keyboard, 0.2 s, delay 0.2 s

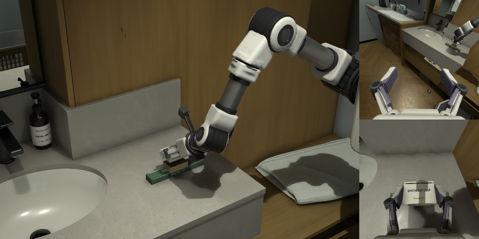R -20 827 1297, -45 59 67, 83 0 56, 69. L 380 682 742, -89 34 29, 26 -13 96, 96. Camera 1764, 0 49 87, 100 1 0

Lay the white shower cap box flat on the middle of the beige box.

R> r1 w1 x11
